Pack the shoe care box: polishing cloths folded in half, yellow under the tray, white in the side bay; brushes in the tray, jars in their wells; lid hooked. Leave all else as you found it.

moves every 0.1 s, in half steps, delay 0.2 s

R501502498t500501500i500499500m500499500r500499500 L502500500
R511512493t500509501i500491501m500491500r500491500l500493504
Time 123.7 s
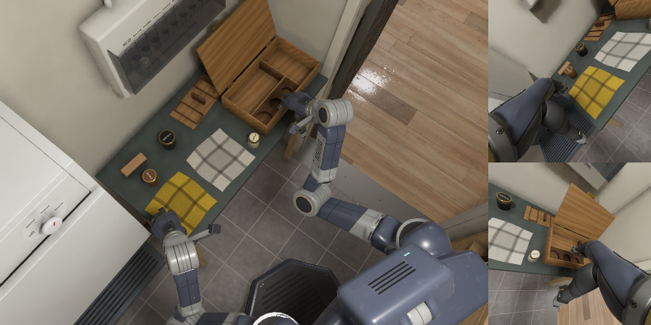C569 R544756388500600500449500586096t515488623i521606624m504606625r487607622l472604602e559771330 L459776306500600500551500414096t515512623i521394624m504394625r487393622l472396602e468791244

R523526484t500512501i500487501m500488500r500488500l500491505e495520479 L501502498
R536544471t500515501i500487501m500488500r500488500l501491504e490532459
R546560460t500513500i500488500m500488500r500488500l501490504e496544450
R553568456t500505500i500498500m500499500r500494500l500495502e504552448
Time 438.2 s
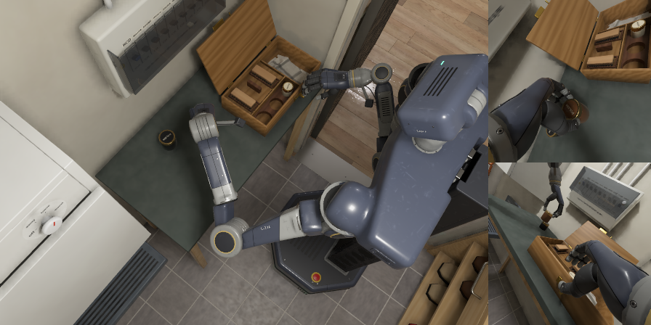C569 R569787428446584502416446502046t515516625i521577625m504578625r488578621l473580609e631792363 L484777396500600500510500401042t515482624i521425625m504425625r488431622l473429609e498756300

L590496557500512500500e493490549
L590496557502512500500e499492554
L588498557502512500500
L587500555500510500500
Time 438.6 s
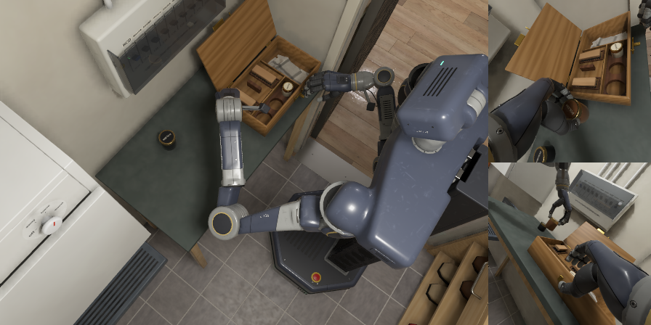C569 R570788428444583502417444503046t515516625i521577625m504578625r488578621l473580609e631791361 L501777407500600500502500400042t515482624i521425625m504425625r488431622l473429609e497755308

L589502553500510500500
L589504553500510500500e511490563
L589506555502510500500e513488565
L583516556502510500500
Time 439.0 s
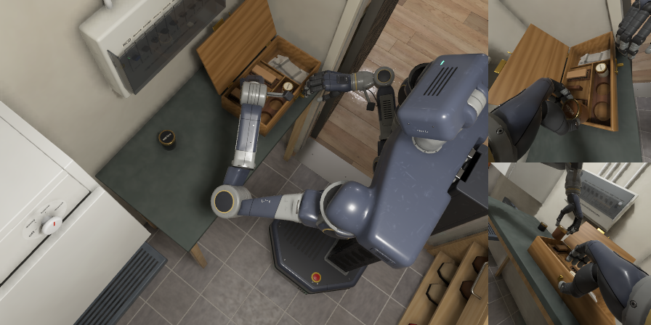C569 R570788428444583502417444503046t515516625i521577625m504578625r488578621l473580609e631791361 L523777421500600499493499400042t515482624i521426625m504425625r488431622l473429609e499753325

L572530551500510500500
R501500498 L548552536
L525572519502504500500
L510564506
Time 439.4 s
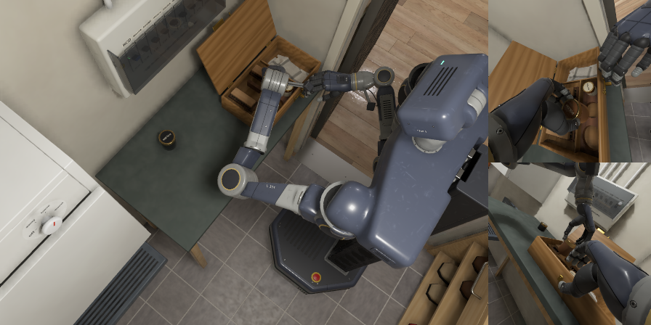C569 R570788428444583502417444503046t515516625i521577625m504578625r488578621l473580609e631791361 L538783431500600499486499401042t515482624i521426625m504425625r488431622l473429609e505754337

L504542501
L502524500e501504496
L504514499
L501504498
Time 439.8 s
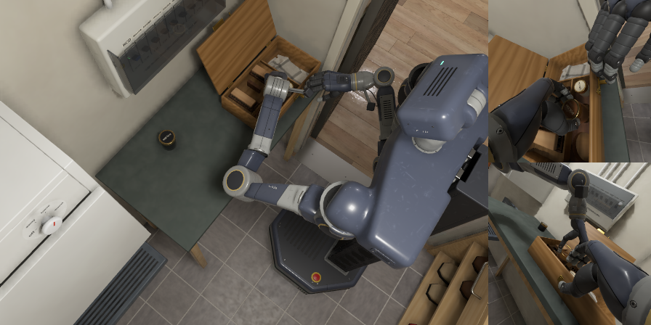C569 R570788428444583502417444503046t515516625i521577625m504578625r488578621l473580609e631791361 L539794433500600500485500401042t515482624i521426625m504425625r488431622l473429609e507758336

hold
hold
hold
L503504497
L505508497t502481496
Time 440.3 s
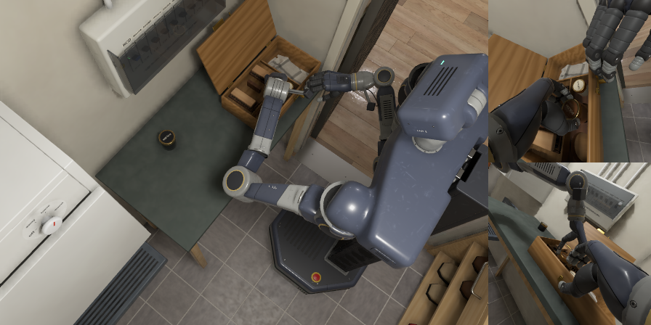C569 R570788428444583502417444503046t515516625i521577625m504578625r488578621l473580609e631791361 L539794433500600500485500401042t515482624i521426625m504425625r488431622l473429609e507758336

L503510497
L501510498
L501510498
L502510500
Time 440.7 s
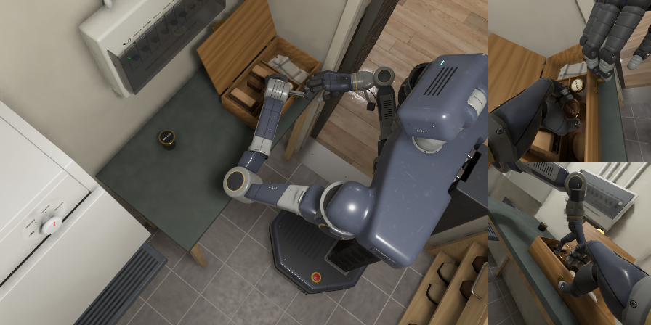C569 R570788428444583502417444503046t515516625i521577625m504578625r488578621l473580609e631791361 L540796432501600500485500401042t515482624i521426625m504425625r488431622l473429609e507759335

hold
hold
L501500498
hold
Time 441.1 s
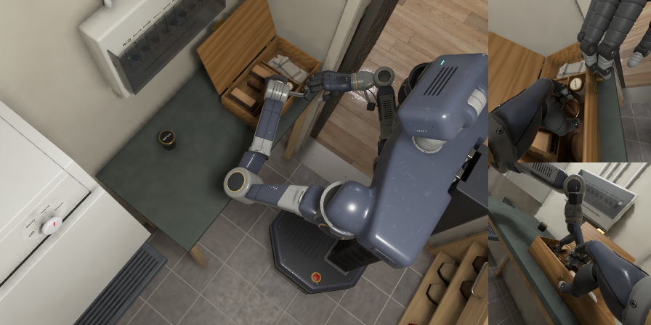C569 R570788428444583502417444503046t515516625i521577625m504578625r488578621l473580609e631791361 L540797432500600500485500401042t515482624i521425625m504425625r488431622l473429609e507760335

L501502498
L501506498
L501512498
L501514498
L500512498
L500508500
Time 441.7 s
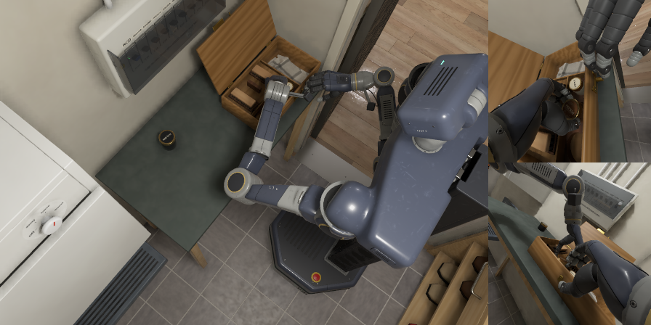C569 R570788428444583502417444503046t515516625i521577625m504578625r488578621l473580609e631791361 L540799432501600500485500401042t516482624i521425625m504425625r488431622l473429609e508761334

hold
hold
L500502498
hold
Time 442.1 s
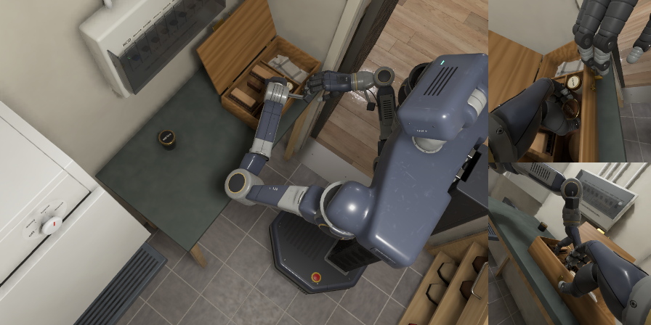C569 R570788428444583502417444503046t515516625i521577625m504578625r488578621l473580609e631791361 L540800432501600500485500401042t516482624i521426625m504425625r488431622l473429609e508761334

hold
Lt500486498i499510498m501506499
L501504498t500495500i500503500m500502500
Lt500501500i500499500m500499500r500499500l500499500
Lt500502500i500498500m500498500r500497500l500497500
Lt500503500i500497500m500497500r500496500l500496500
Lt500504500i500496500m500496500r500495500l500495500
Li500496500m500496500r500490500l500492500
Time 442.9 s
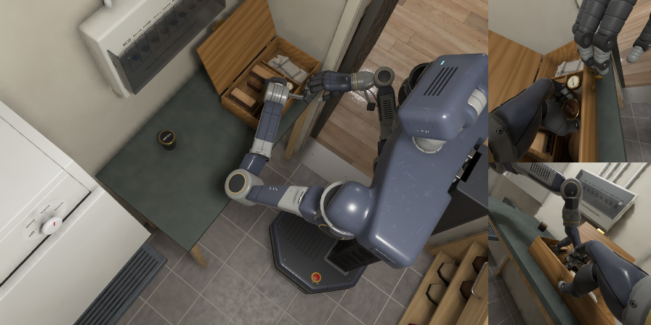C569 R570788428444583502417444503046t515516625i521577625m504578625r488578621l473580609e631791361 L540800432500600500485500401046t516484624i521423626m504423625r488429622l473427609e508762334

L502498500m500498500l500492500
L502480500i500499500r500494500l500494500
L500458498
L485436489500496502500
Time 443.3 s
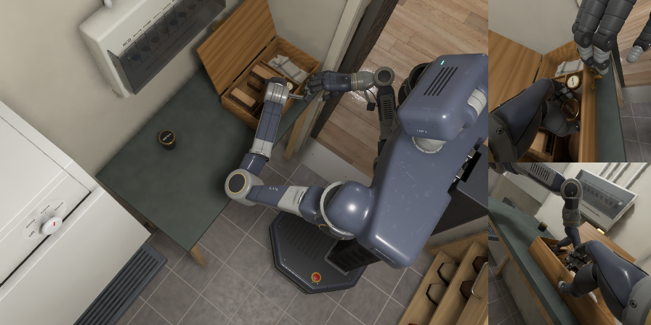C569 R570788428444583502417444503046t515516625i521577625m504578625r488578621l473580609e631791361 L540800432500600500485500401053t516487624i521419626m504419625r488420622l473418609e508762334

L470424478499492504500e474464494
L475444481e478470493
L492480492
L500500498500500500500
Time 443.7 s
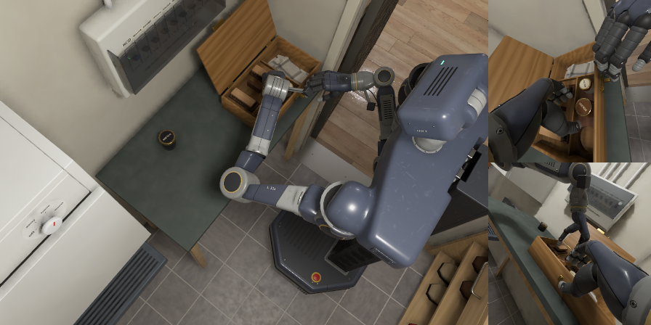C569 R570788428444583502417444503046t515516625i521577625m504578625r488578621l473580609e631791361 L535785429498600500489500401054t516488624i521419626m504419625r488418622l473416609e504755334

hold
hold
hold
L462492480500494502500t499506500i500494500m500494500r500494500l500494500
L423484463501490504500t499511500i500489500m500488500r500489500l500492499
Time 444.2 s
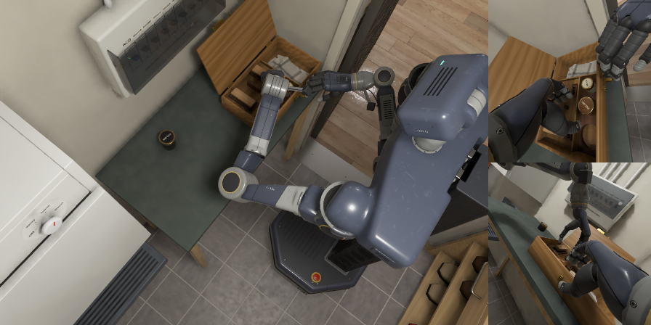C569 R570788428444583502417444503046t515516625i521577625m504578625r488578621l473580609e631791361 L535785429498600500489500401054t516488624i521419626m504419625r488418622l473416609e504755334

L406484459501490504500m500490500
L404490461499492504500l500496498e480490451
L403494466499492502500e482488453
L403496466499492502500e487492456
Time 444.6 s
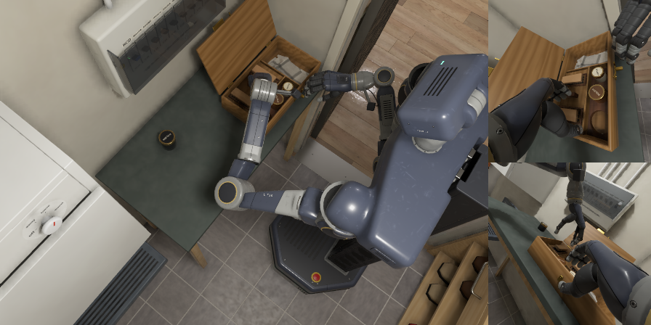C569 R570788428444583502417444503046t515516625i521577625m504578625r488578621l473580609e631791361 L521782423496600500495500400073t515497625i521409626m504409625r488409622l473409609e501755326

L403496466501492504500e490496459
L405498463501490504500e491496463
L406502461499490504500e494496465
L408504460499492504500e496494468
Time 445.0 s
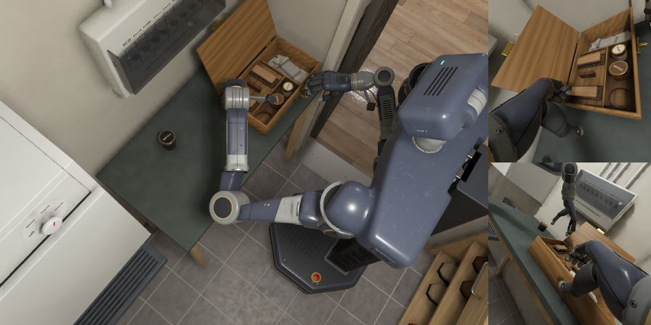C569 R570788428444583502417444503046t515516625i521577625m504578625r488578621l473580609e631791361 L500781416494600500501500400076t514499624i521408626m504408625r488408622l473410609e498753316

L406504459499492504500e497494470
L406506459499490504500e496494474
L406510459501490504500e497496478
L408510460501492504500
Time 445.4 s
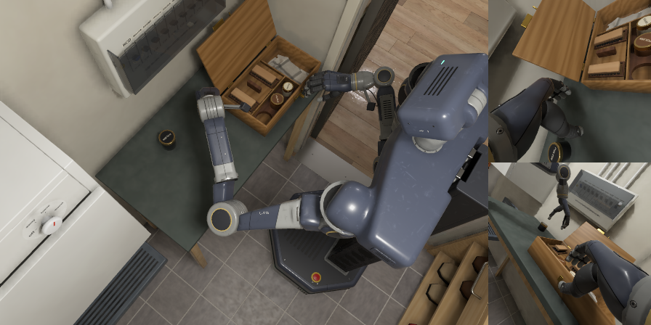C569 R570788428444583502417444503046t515516625i521577625m504578625r488578621l473580609e631791361 L479781408492600499507500400076t514499624i521408626m504408625r488408622l473410609e496752309

L409514462499490504500
L409520464499490504500
L421536470499492504500
L439548476499494504500
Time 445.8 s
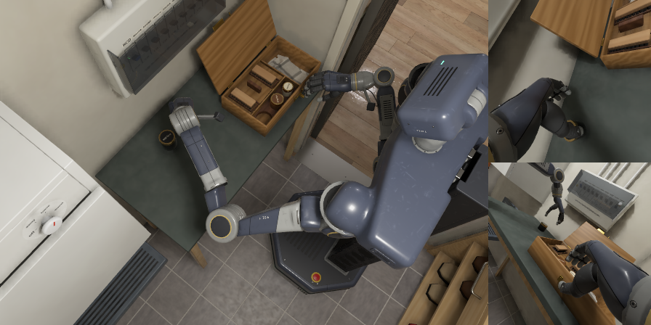C569 R570788428444583502417444503046t515516625i521577625m504578625r488578621l473580609e631791361 L455784398489599498516500401076t514499624i521408626m504408625r488408622l473410609e496751306

L459544485501494504500
L477530491
L488518495
L495512497
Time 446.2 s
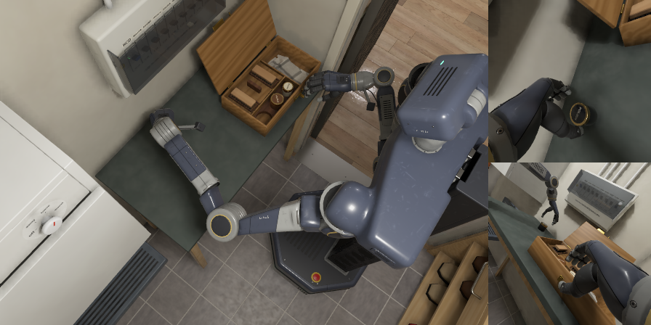C569 R570788428444583502417444503046t515516625i521577625m504578625r488578621l473580609e631791361 L443792394487599497520500402076t514499624i521408626m504408625r488408622l473410609e496752307

hold
hold
hold
hold
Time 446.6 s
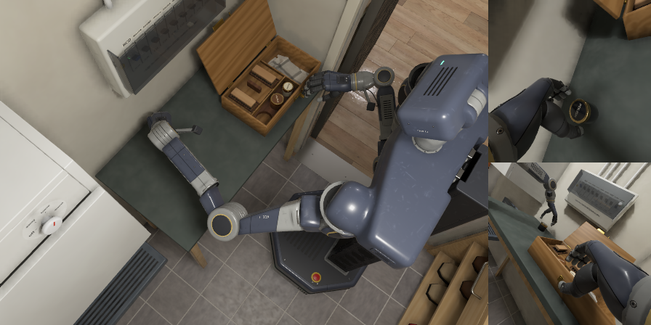C569 R570788428444583502417444503046t515516625i521577625m504578625r488578621l473580609e631791361 L441795393487599497520500402076t514499624i521408626m504408625r488408622l473410609e497753308

hold
L504500499
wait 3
L502510501t501498500r500502500l499499500
L503520503t501492500i500503500m500502500e500500502
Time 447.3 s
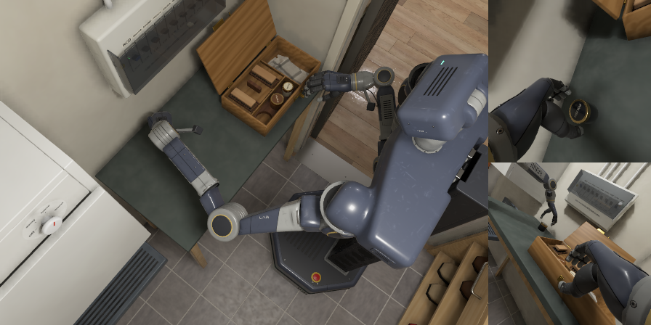C569 R570788428444583502417444503046t515516625i521577625m504578625r488578621l473580609e631791361 L442795393487599497520500402076t514499624i521408626m504408625r488408622l473410609e497753307

L503524503t500498500i500501500m500501500r500502500
L502522501t500491500i500505500m500504500
L502524500t500502500i500501500m500502500
L501522498
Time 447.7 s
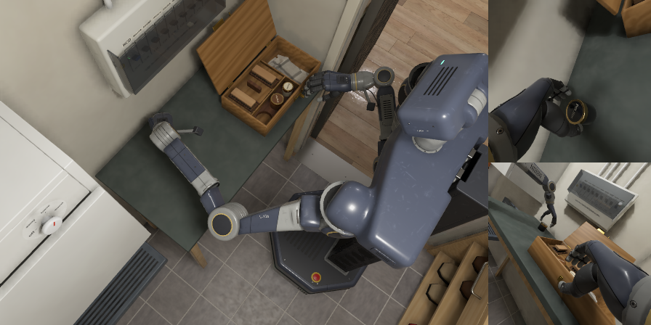C569 R570788428444583502417444503046t515516625i521577625m504578625r488578621l473580609e631791361 L442799394487599497520500402068t515493625i521411626m504410625r488410622l473409609e497754308

L502514500
hold
hold
hold
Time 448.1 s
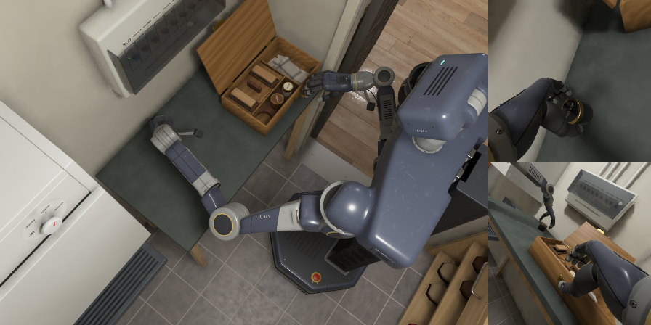C569 R570788428444583502417444503046t515516625i521577625m504578625r488578621l473580609e631791361 L442802394487599497520500402069t515495625i521411626m504411625r488410622l473409609e498755308

Lt500496500i500504500m500505500r500505500l500505501
hold
Lt500496500i500504500m500505500r500505500l500505500
Lt500496500i500504500m500505500r500505500l500504500
Lt500496500i500504500m500505500r500505500l500504500
Lt500496500i500504500m500505500r500505500l500504500
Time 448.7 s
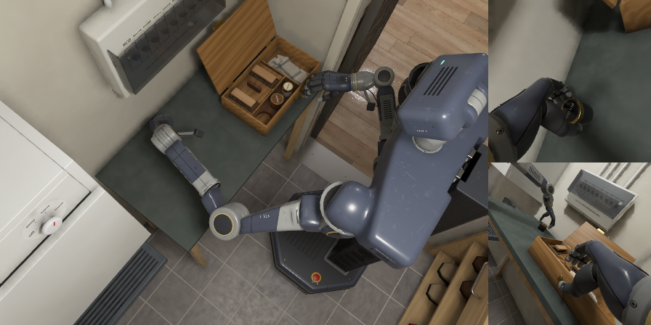C569 R570788428444583502417444503046t515516625i521577625m504578625r488578621l473580609e631791361 L442802394487599497520500402061t515492625i521416626m504417625r488415622l473415609e498755308

Lt500501500i500505500m500505500r500505500l500504500
Li500505500m500505500r500505500l500504500
Li500505500m500500499r500505500l500504500
Li500506500m500499500r500505500l500504500
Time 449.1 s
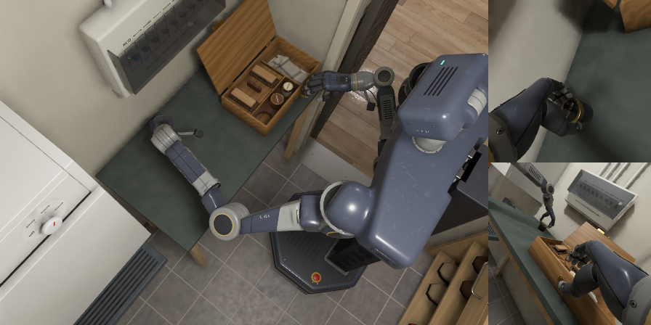C569 R570788428444583502417444503046t515516625i521577625m504578625r488578621l473580609e631791361 L442802394487599498520500402054t515491625i521422626m504423626r488423622l473421609e498755308

Lt500496500i500502500m500502500r500505500l500505500
Lt500488499i500505499m500505499
Lt501480498i500508498m500506499
Lt501478498i500510498m500506499
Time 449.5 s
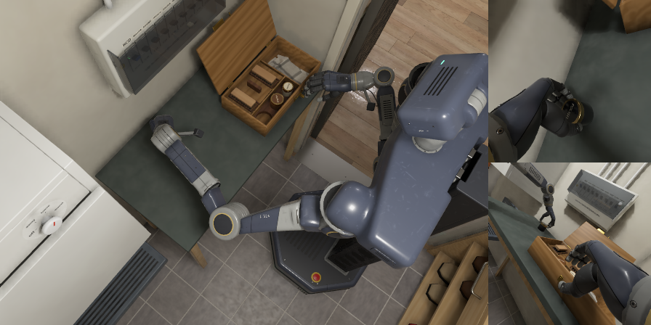C569 R570788428444583502417444503046t515516625i521577625m504578625r488578621l473580609e631791361 L442802394487599497520500402053t515491624i521424626m504423625r488428622l473426609e498755308

Lt501478497i499512498m500508499r500501500l499502500
L504488499i499513498r500502500
L504466501m501509498
L515444505
L535428510498504500500
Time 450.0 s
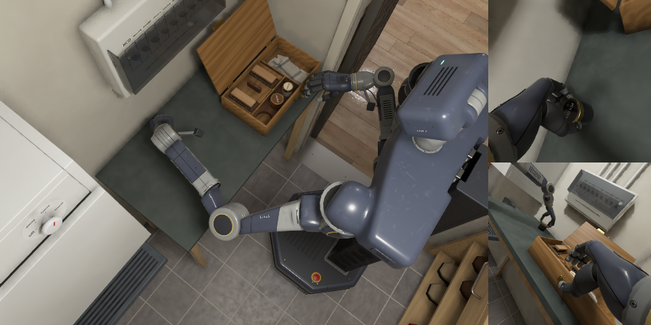C569 R570788428444583502417444503046t515516625i521577625m504578625r488578621l473580609e631791361 L442800394487599497520500402050t516489624i521424626m503423626r488431622l472429609e498755308

R504502499 L557430515498508500500e488480486
L575444521500508500500e493488487
L586460523500508500500e500496492
L590470524500508500500e501500498
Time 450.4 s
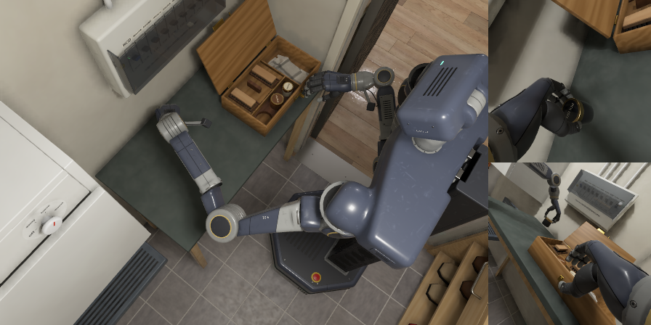C569 R570788428444583502417444503046t515516625i521577625m504578625r488578621l473580609e631792361 L453785398486599497516500401050t516489624i521424626m504424626r488431622l472429609e495751305

L592480525500510500500e500504502
L594484525500510498500e501506506
L596486522500510498500e502504510
L598488522500510500500e503504512
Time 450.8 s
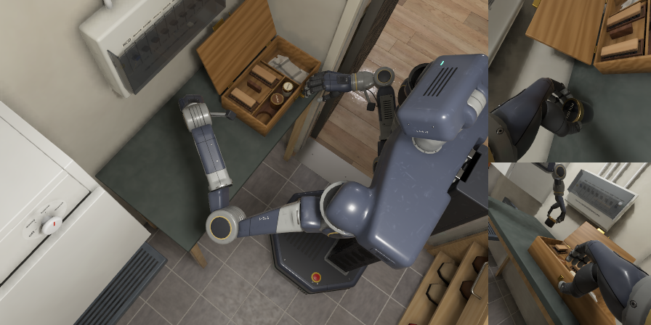C569 R570788428444583502417444503046t515516625i521577625m504578625r488578621l473580609e631791361 L473780403486599498509500400050t516489624i521424626m504424626r488431622l472429609e496752306

L599492519500510500500e502504516
L600494521500512500500e503504520
L598496524500512500500e503504528
L597498526500510498500e504502534
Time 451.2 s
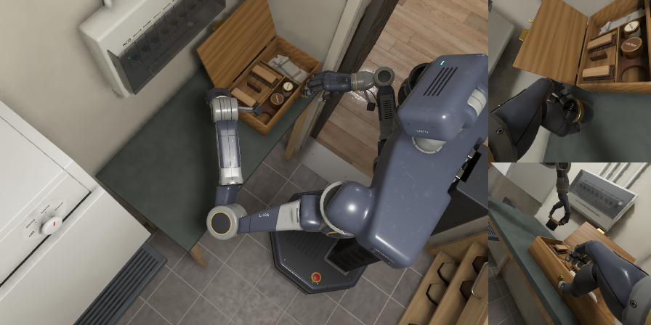C569 R570788428444583502417444503046t515516625i521577625m504578625r488578621l473580609e631791361 L491778407486599499503500400050t516489624i521424626m504424626r488431622l472429609e496752308

L595500527500510498500e505502540
L595502529500510500500e506500544
L593510529500510500500e509504545
L587522528500512500500e512508542
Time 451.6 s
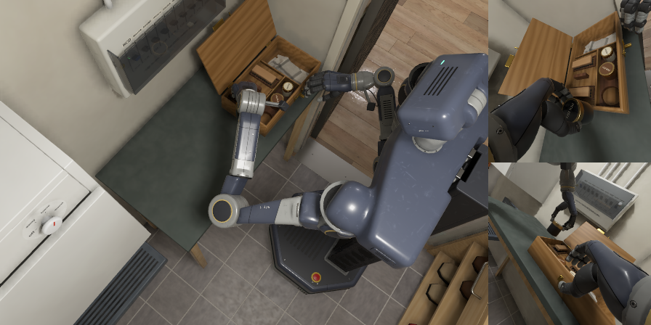C569 R570788428444583502417444503046t515516625i521577625m504578625r488578621l473580609e631791361 L515778413486599500494500400050t516489624i521424626m504424626r488431622l472429609e498753317

L567542521500510498500e515520527
L536564512501506498500e517532504
L513568503
L504550499
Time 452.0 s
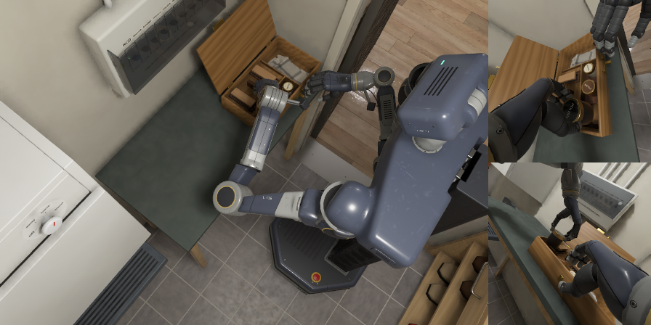C569 R570788428444583502417444503046t515516625i521577625m504578625r488578621l473580609e631791361 L528784418487599501487499401050t516489624i521424626m504424626r488431622l472429609e500755324

L501530498
L501516498
L502508500
hold
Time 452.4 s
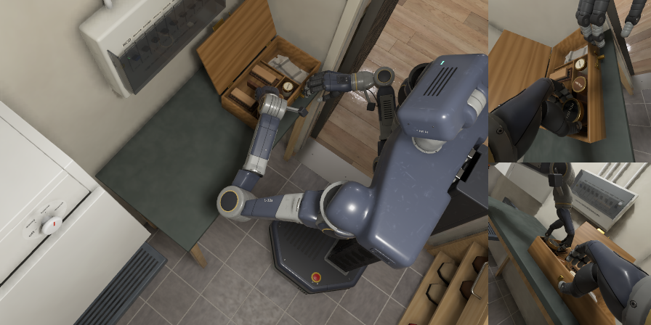C569 R570788428444583502417444503046t515516625i521577625m504578625r488578621l473580609e631791361 L529794418487599502487500401050t516489624i521424626m504424626r488431622l472429609e503761321

hold
hold
L499500496
L497502495
L497506497
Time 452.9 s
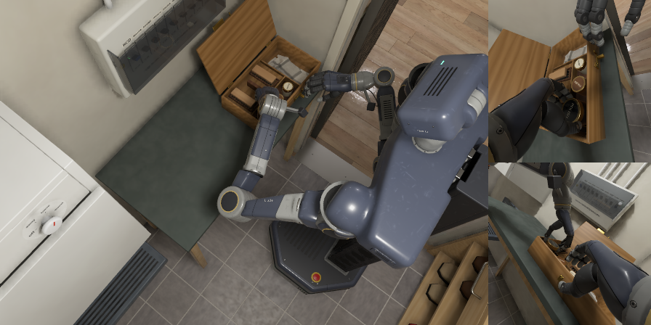C569 R570788428444583502417444503046t515516625i521577625m504578625r488578621l473580609e631791361 L529794418487599502487500401050t516489624i521424626m504424626r488431622l472429609e503761321

L500510498
L501512498
L501510498
hold
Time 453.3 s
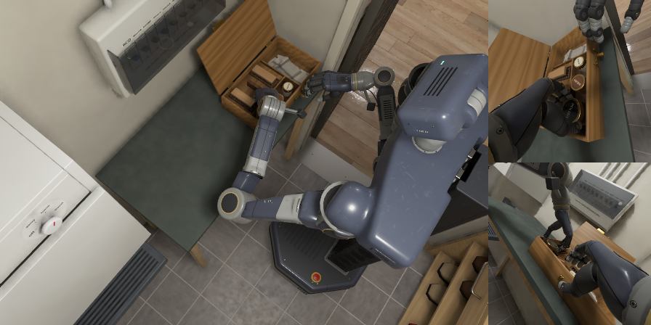C569 R570788428444583502417444503046t515516625i521577625m504578625r488578621l473580609e631791361 L528796418487599502487500401050t516489624i521424626m504424626r488431622l472429609e503762321

L502502500
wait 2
L501506498
L501512498t499479497
L501516498
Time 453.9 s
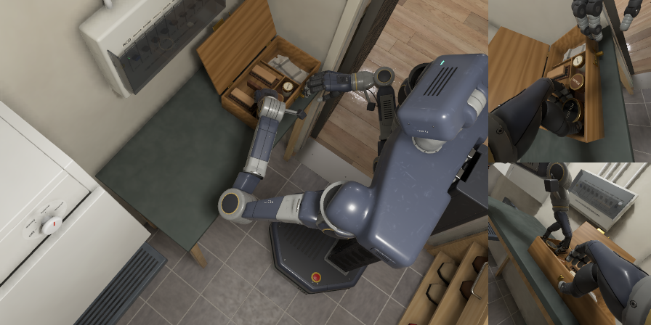C569 R570788428444583502417444503046t515516625i521577625m504578625r488578621l473580609e631791361 L528797418487599502487500401050t516489624i521424626m504424626r488431622l472429609e504763320

L502514500500500502500
L502508500
L502504500
hold
